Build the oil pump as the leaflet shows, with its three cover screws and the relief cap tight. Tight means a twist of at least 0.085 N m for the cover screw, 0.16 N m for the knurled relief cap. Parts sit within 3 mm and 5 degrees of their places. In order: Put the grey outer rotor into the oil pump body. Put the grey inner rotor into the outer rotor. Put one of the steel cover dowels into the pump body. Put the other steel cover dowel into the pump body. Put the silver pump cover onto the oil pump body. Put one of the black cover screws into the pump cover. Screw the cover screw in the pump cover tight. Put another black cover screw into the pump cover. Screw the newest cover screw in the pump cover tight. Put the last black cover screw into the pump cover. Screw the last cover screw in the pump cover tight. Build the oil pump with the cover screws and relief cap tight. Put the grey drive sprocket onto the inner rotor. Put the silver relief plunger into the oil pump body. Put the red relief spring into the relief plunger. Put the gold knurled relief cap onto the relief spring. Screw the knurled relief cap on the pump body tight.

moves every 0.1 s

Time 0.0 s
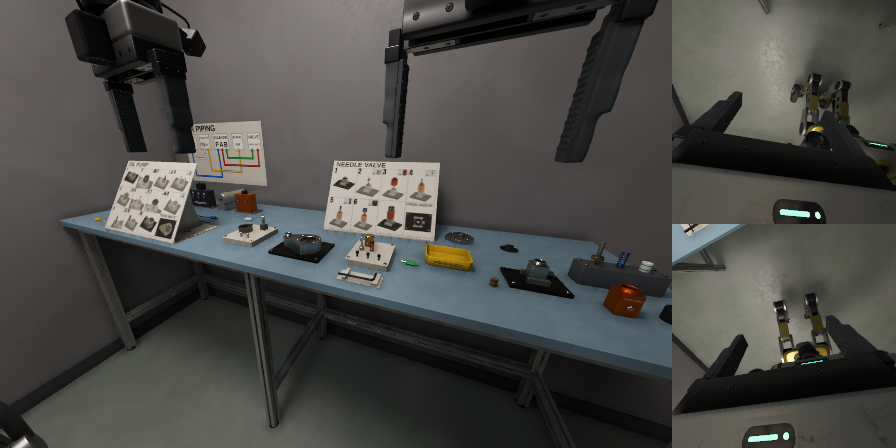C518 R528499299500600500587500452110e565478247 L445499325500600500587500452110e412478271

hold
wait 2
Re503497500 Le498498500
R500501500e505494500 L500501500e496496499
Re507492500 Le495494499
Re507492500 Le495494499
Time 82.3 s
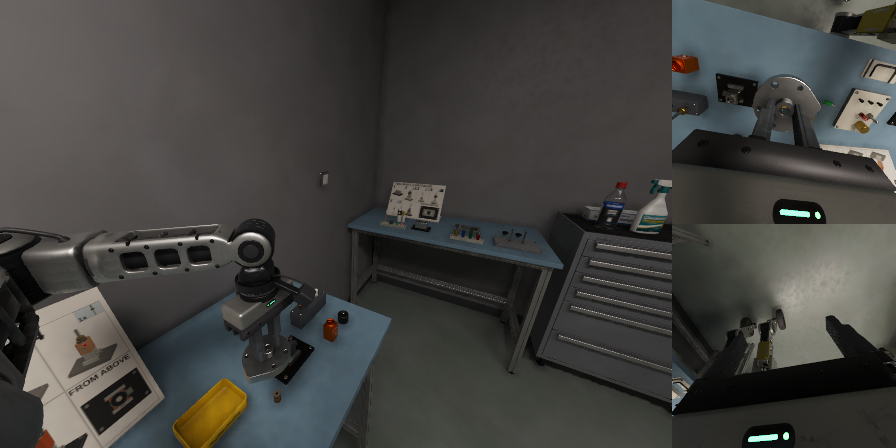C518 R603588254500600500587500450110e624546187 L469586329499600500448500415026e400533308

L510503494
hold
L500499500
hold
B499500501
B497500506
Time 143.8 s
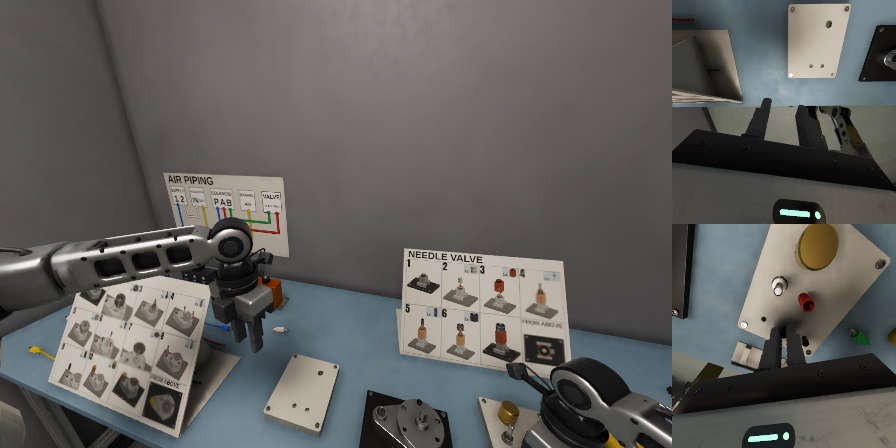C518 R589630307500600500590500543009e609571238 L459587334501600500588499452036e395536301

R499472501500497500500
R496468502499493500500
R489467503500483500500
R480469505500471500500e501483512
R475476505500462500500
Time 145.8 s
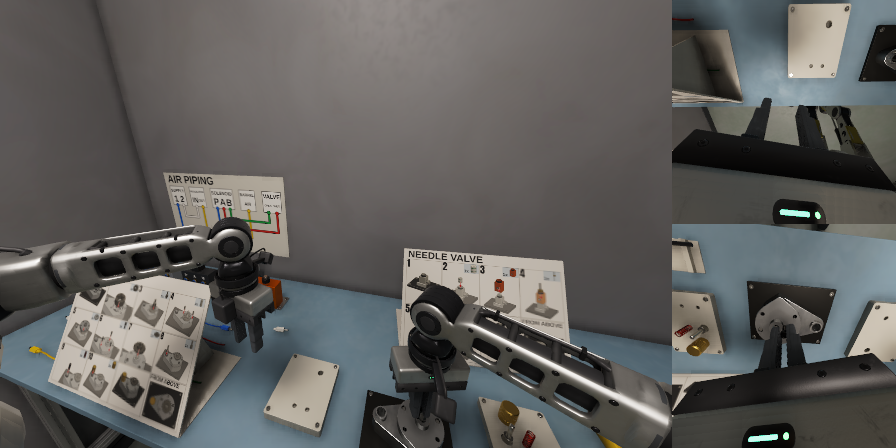C518 R537610319500600500401500488009e586556267 L459587334500600500587500452036e395536301

R487522502500479500500
R495519501500492501500
R499511500
hold
R501500500
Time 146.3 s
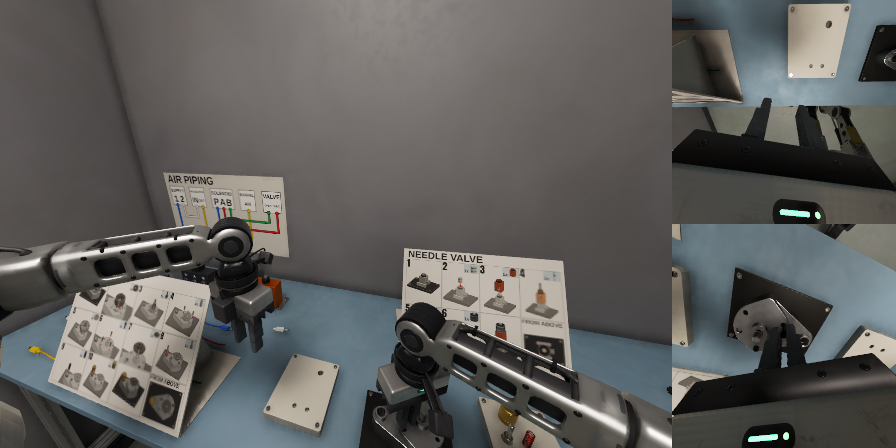C518 R533618320499600500405499469009e583559267 L459587334501600500587499452036e395536301

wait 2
R501500500
R501501500
hold
R500500500500499499500
hold
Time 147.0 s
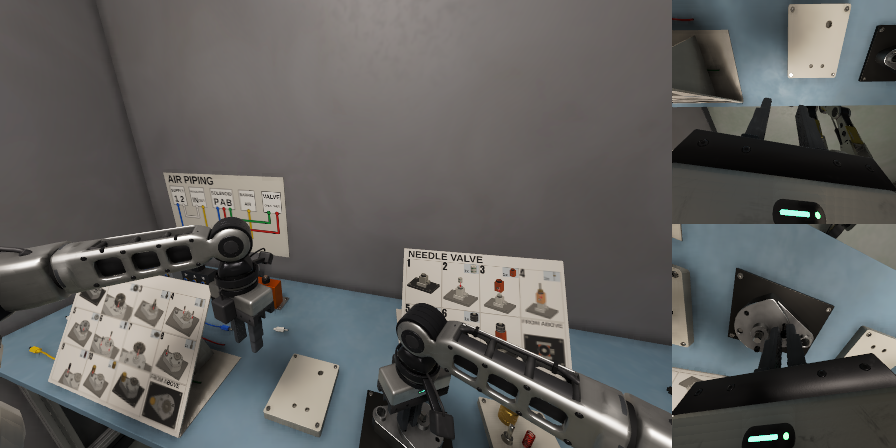C518 R534618320500600500405500469009e583559267 L459587334501600500588499452036e395536301

R500500500500500500500
hold
R501501501
R500502501
R500504500
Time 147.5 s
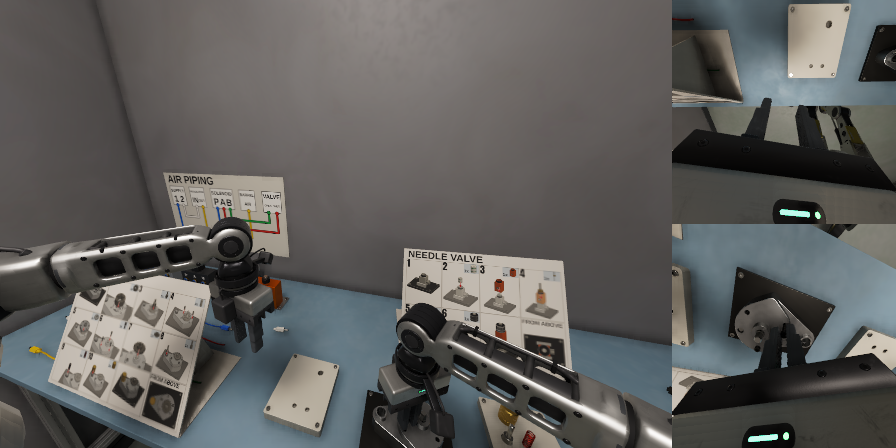C518 R534619320500600500405500469009e583559267 L459587334501600500588499452036e395536301

R500504500
R500506500
R500509500
R500509500
R500506500
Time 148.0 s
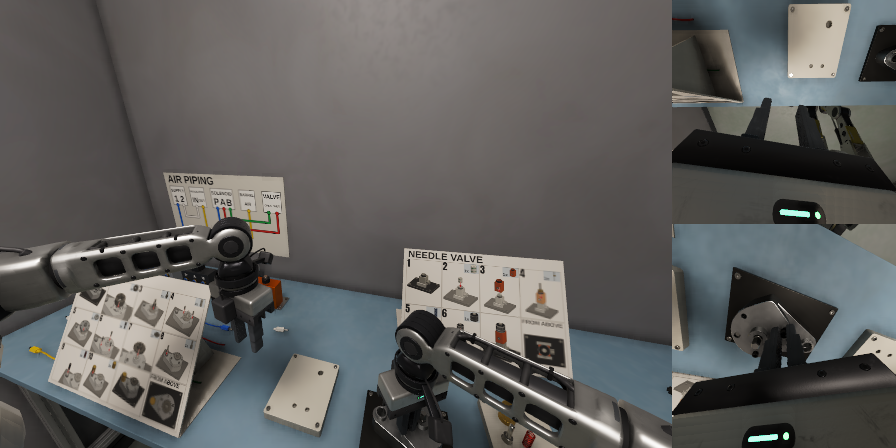C518 R534622320500600500405500469009e583561267 L459587334501600500588499452036e395536301

R500503500
hold
hold
hold
R501501500500504500500
R501501501500522500500
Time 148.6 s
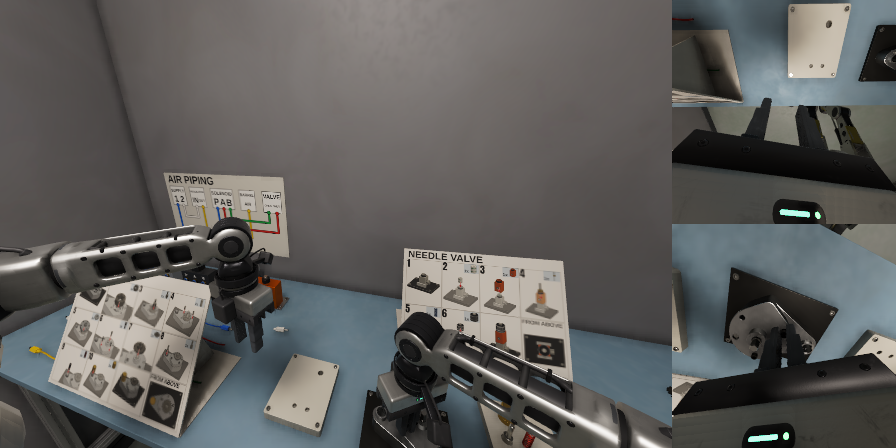C518 R534623320500600500404500471009e582561267 L459587334501600500588499452036e395536301

R501501501500541500500
R501501501500551500500
R501501501500553500500e499505499
R501501501500553499500
R501500501500553499500
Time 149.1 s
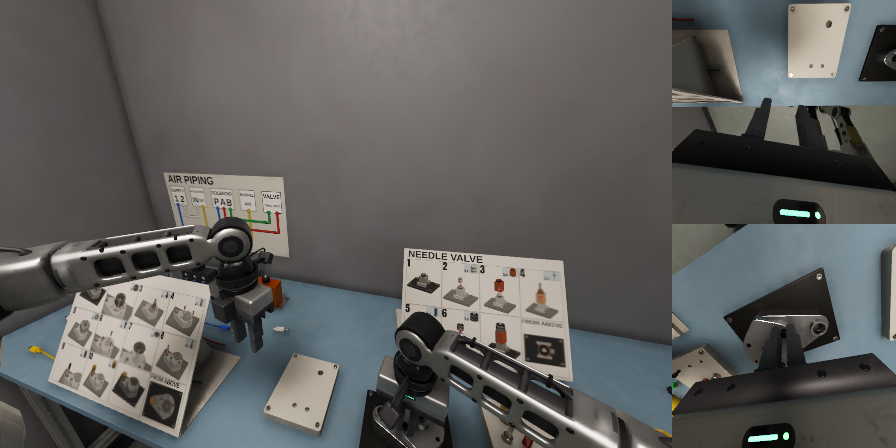C518 R534623320499600500411500545009e582564266 L459587334501600500588499452036e395536301

R501500501500554500500
R501500501500554500500
R501500501500553500500
R501500501500553499500
R501500501500554499500
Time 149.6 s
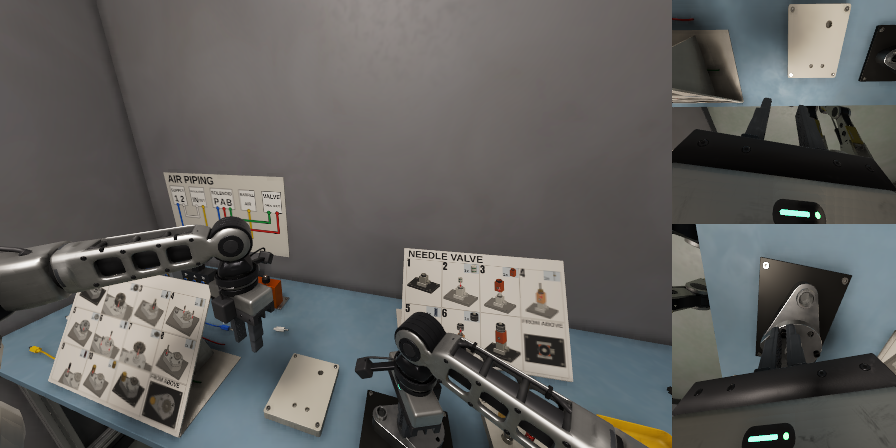C518 R534623320500600500497500600009e580569265 L459587334501600500588499452036e395536301

R501500501500554500500
R501500501500553500500e497507497
R501500501500553500500
R501500501500554500500
R501500501500554500500
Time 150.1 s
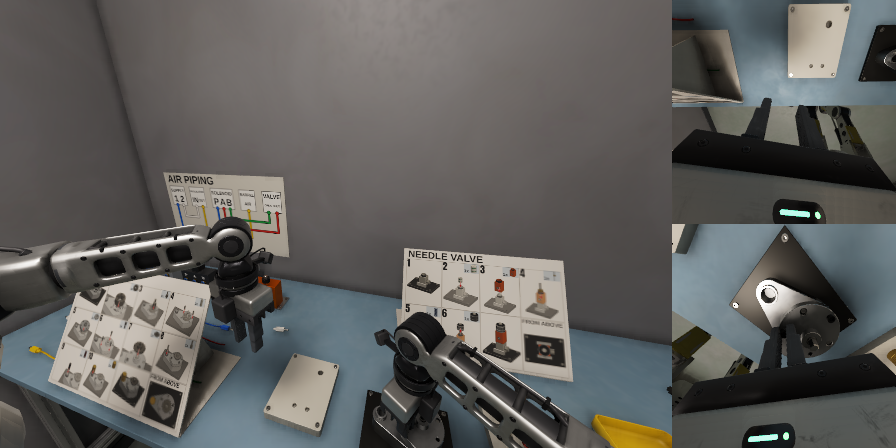C518 R534623320500600500581500559009e577574263 L459587334501600500588499452036e395536301

R501500501500553500500
R501500501500553500500
R501500501500553500500
R501500501500553500500
R501500501500553500500e492508496
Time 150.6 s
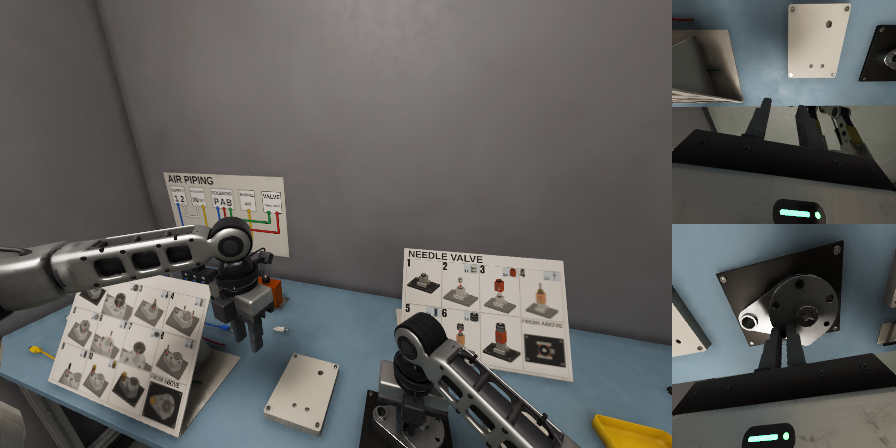C518 R534623320499600500594501466009e573580261 L459587334501600500588499452036e395536301

R501500501500553499500
R501500501500553499500
R501500501500553500500
R501500501501553500500
R501500501501553500500e494505498
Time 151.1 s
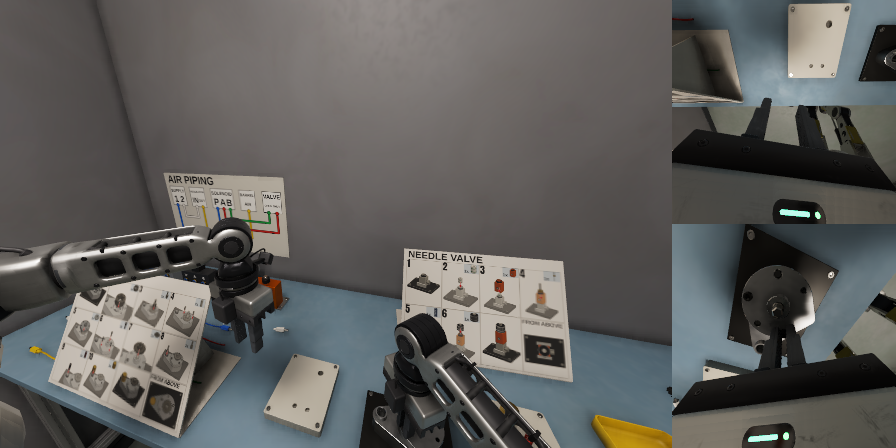C518 R534623320500600500524500403009e567586258 L459587334501600500587499452036e395536301

R501500501500553500500
R501500501500549500500e492505498
R501500501500531499500
R501500501500512499500
hold
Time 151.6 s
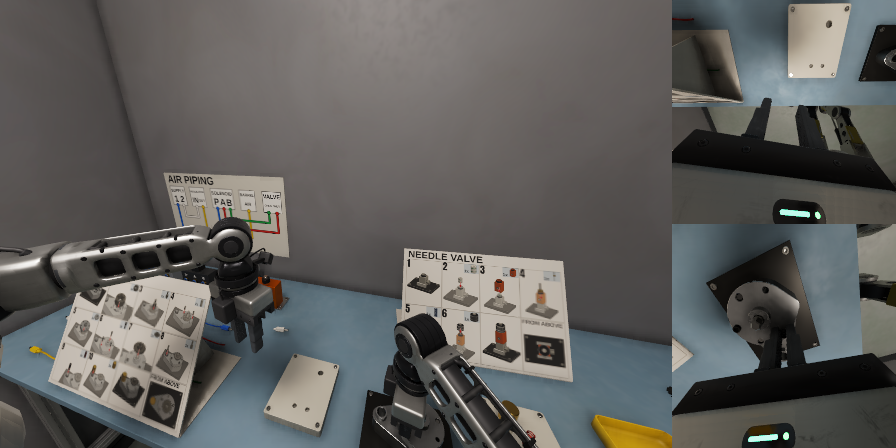C518 R534623320500600500459500409009e564587257 L459587334501600500588499452036e395536301

hold
R501500501501499500515
R501500501501499500506
hold
hold
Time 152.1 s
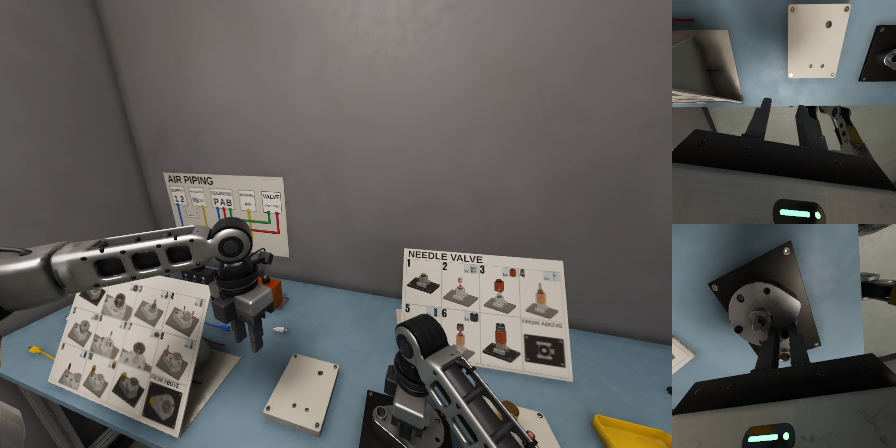C518 R534623320500600500459500409015e564588257 L459587334501600500588499452036e394536301

R499499500500496500500
R499500500500477500500
R500500500500457500500
R500500500500447500500
R500500500500445500500
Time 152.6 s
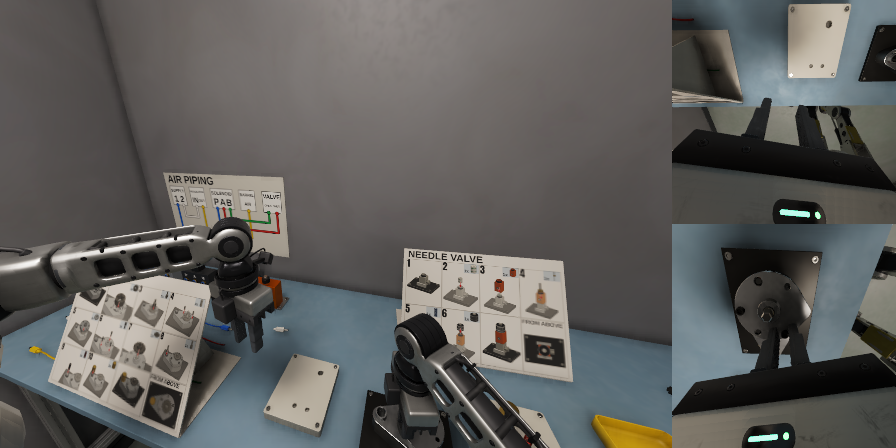C518 R534623320500600500510500400015e567585258 L459587334501600500588499452036e395536301

R500500500500445500500e515487506
R501500500500445500500
R500500500500445500500
R500500500500445500500
R500500500500445500500
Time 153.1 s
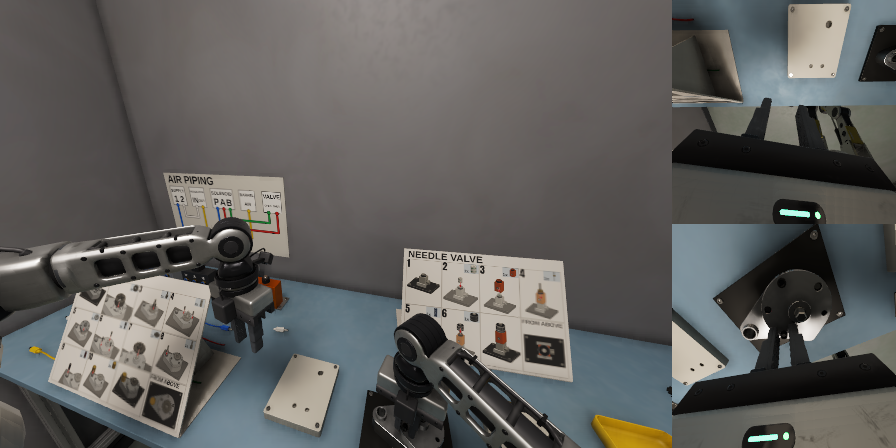C518 R534623320500600501590500456015e574579261 L459587334501600500588499452036e395536301

R500500500500445500500
R500500500499445500500
R500500500500445500500
R500500500500445500500e508487505
R500499500500445500500
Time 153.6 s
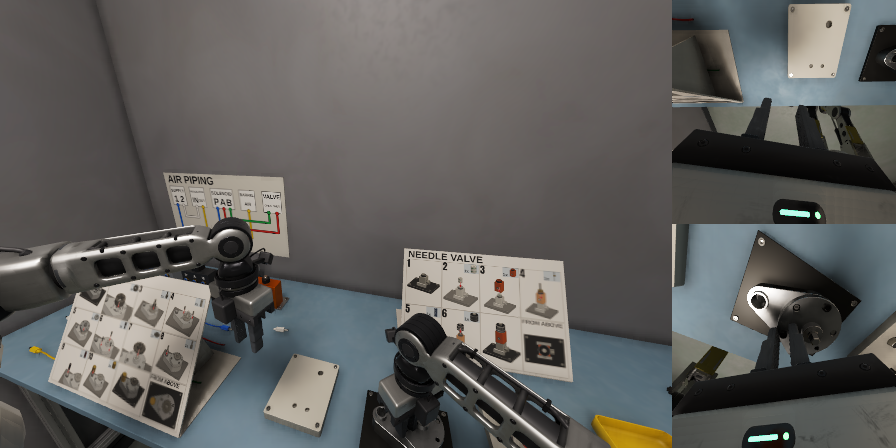C518 R534623320500600500585500553015e578573263 L459587334501600500588499452036e395536301

R500500500500445500500
R500500500500445500500
R500500500500445500500
R500500500500445500500
R500500500500445500500
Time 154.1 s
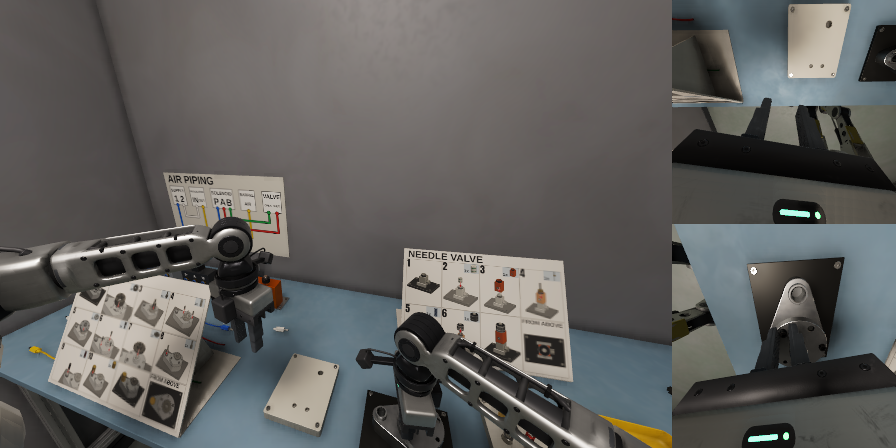C518 R534623320500600500509500600015e580568265 L459587334501600500588499452036e395536301

R500500500500445500500
R500500500500445500500
R500500500500445500500e503489503
R500499500500445500500
R500500500500445500500
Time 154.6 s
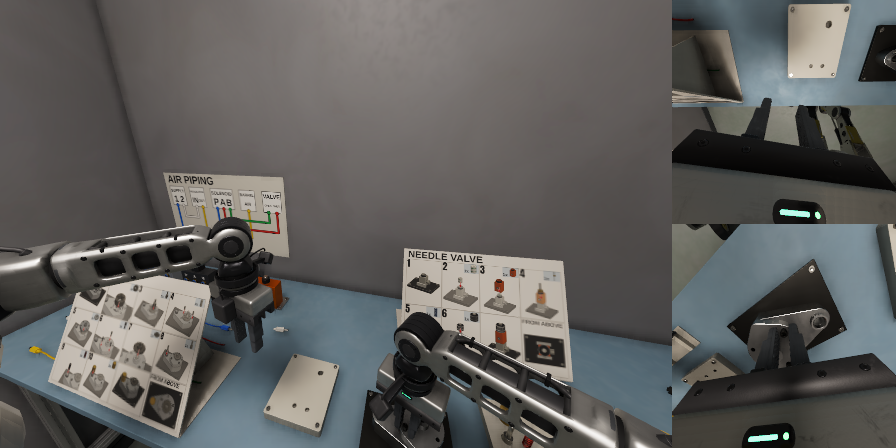C518 R534623320500600500415500552015e582563267 L459587334501600500588499452036e395536301

R500500500500445500500
R500500501500449501500
R500500500500468501500
R501500500500488500500
hold
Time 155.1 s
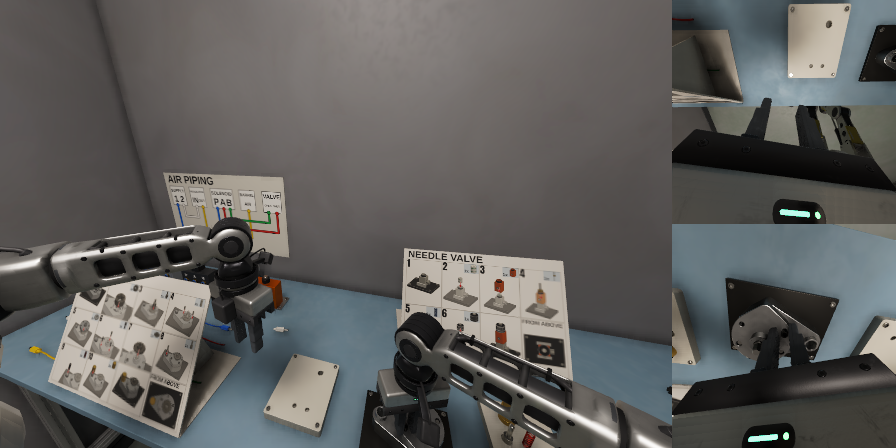C518 R534623320500600500401500486015e582561267 L459587334501600500587499452036e395536301

hold
R499500500
R498500499500500500485
hold
hold
hold
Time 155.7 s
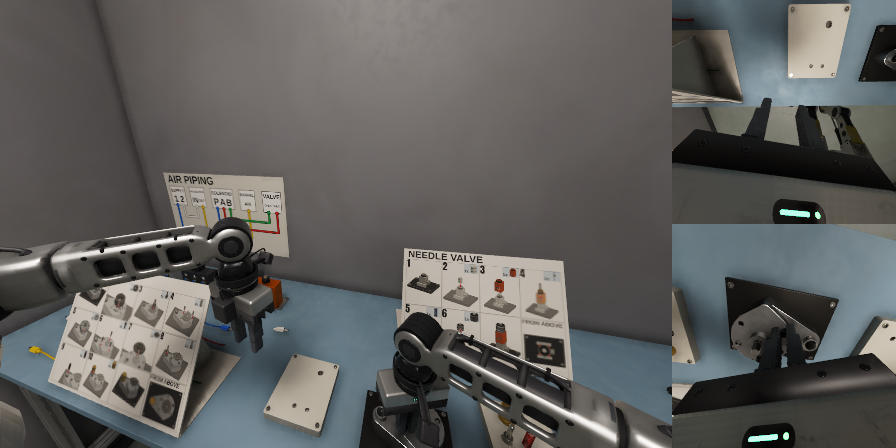C518 R534623320500600500401500485009e582561267 L459587334501600500588499452036e395536301

R500500500500504500500
R500500500500523500500
R500500500500544500500e500503499
R500500500500554500500
R500500500500555500500
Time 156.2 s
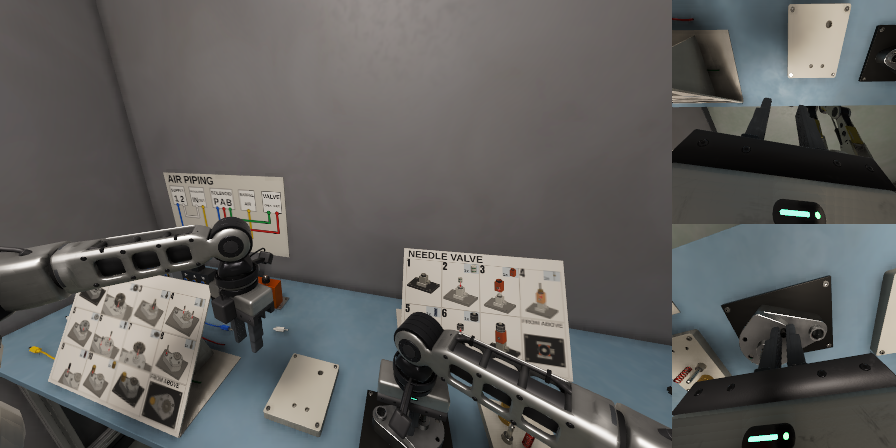C518 R534623320500600500404500528009e582562267 L459587334501600500588499452036e394536301

R499499500500556500500
R499499500500556500500
R499499500500556500500
R499499500500556500500
R499499500500556501500e498506498
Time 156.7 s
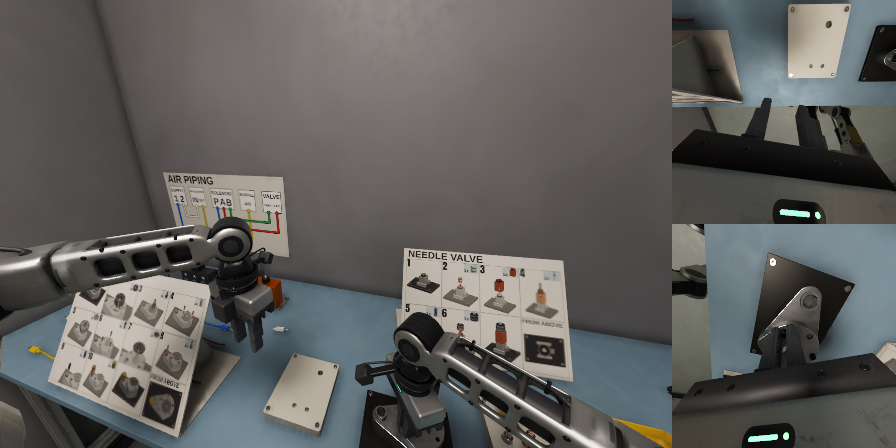C518 R534623320500600500485500599009e581567265 L459587334501600500588499452036e394536301

R499499500500556501500
R499499500500556500500
R499499501500556500500
R499499501500556500500
R499499501500556500500
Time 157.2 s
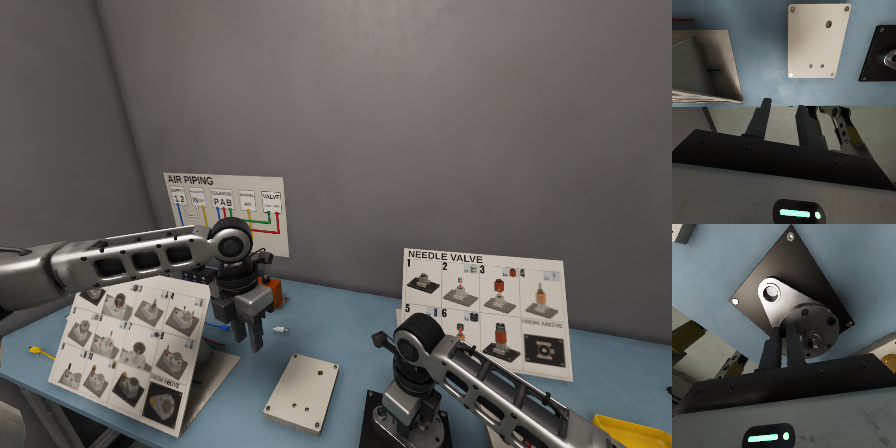C518 R534623320500600500577500564009e578572264 L459587334501600500587500452036e394536301

R499499501500556500500
R499499501501556500500
R499499501501556500500e495509496
R500499501501556500500
R500499501500556500500
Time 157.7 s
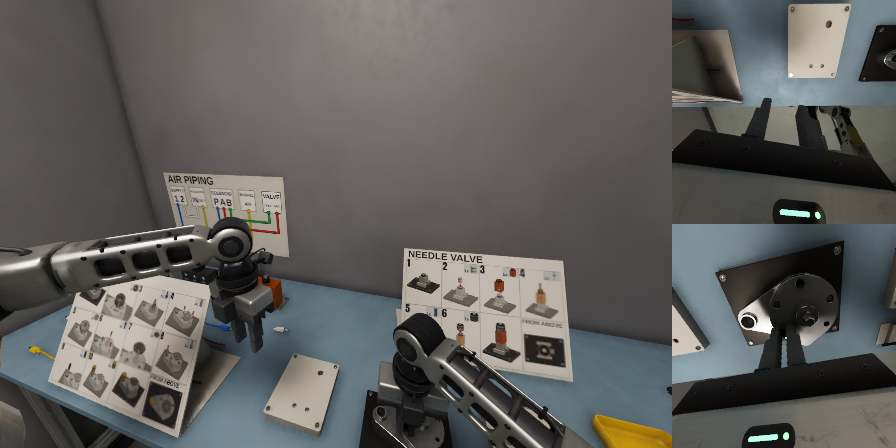C518 R533623320500600500594500467009e575578262 L459587334501600500588499452036e394536301

R500499501500556500500
R500499501501556500500
R500499501501556500500
R501499501500556500500
R501499501500556500500e489508496
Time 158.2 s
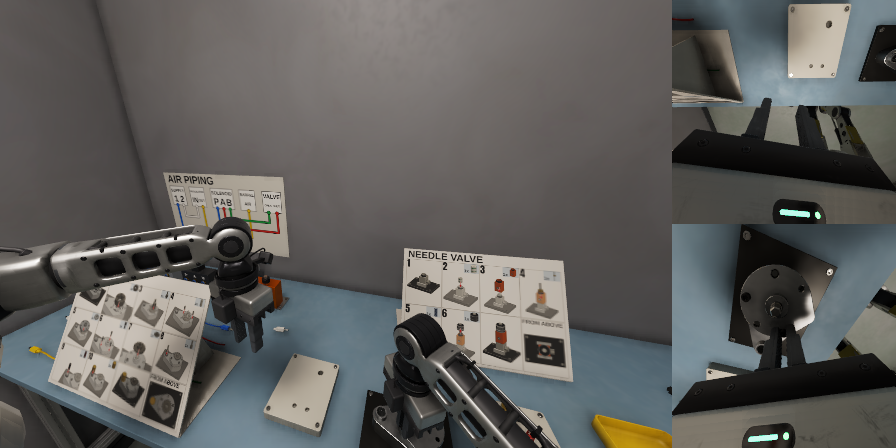C518 R533623320500600500520500402009e568584259 L459587334501600500588499452036e395536301

R501499501500556500500
R501499500500552499500
R501499500500533499500
R501499500500513500500
R501499500500502500500
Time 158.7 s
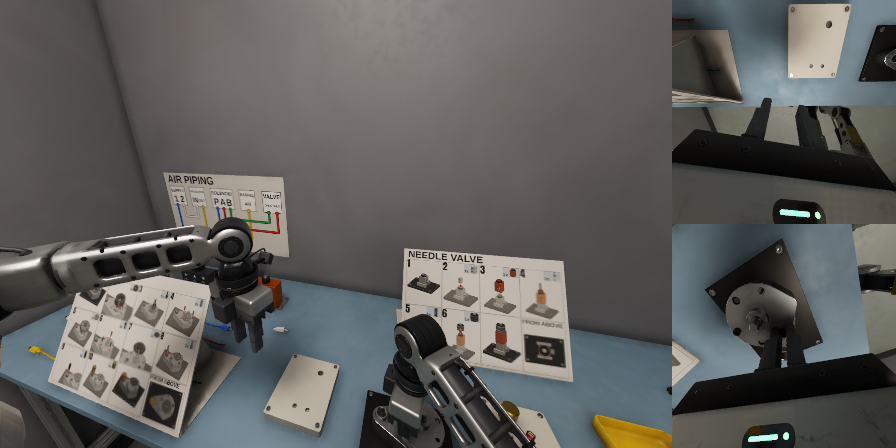C518 R533623320500600500451500413009e563588257 L459587334501600500588499452036e395536301

hold
R501499500500499499514
R501499500500499500506
R500499499500499500500
hold
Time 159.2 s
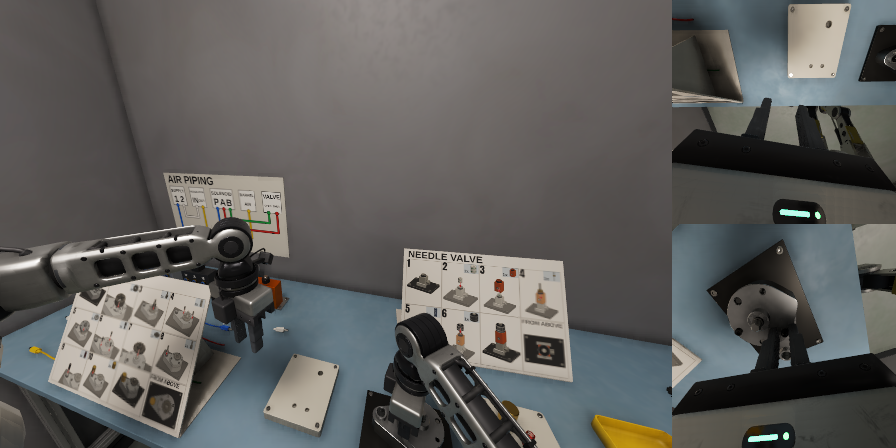C518 R534623320500600500451500413015e563588257 L459587334501600500588499452036e395536301

R500501500500496500500
R500501500500478500500
R500500500500458500500
R499499500500447500500e516489506
R500500500500446500500
